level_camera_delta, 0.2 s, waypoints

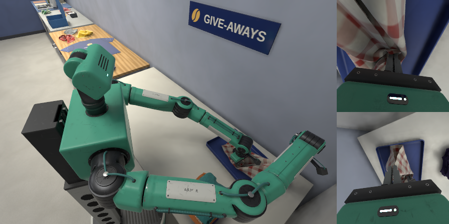R 554 732 402, 12 99 7, -87 14 -48, 3. L 416 929 536, 14 99 6, -87 15 -48, 2. Base. Camera 950, 0 69 73, 100 0 0

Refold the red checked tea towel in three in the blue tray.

R502492497500500500498 L498507502501500501498 B500500500
